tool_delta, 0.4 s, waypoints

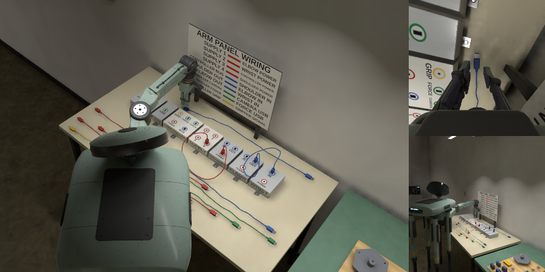R -7 1523 1606, 0 100 0, 44 0 90, 28. Base. Camera 1586, 4 74 67, 100 -6 0

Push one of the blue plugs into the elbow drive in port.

R497500544499500502500 B500500500
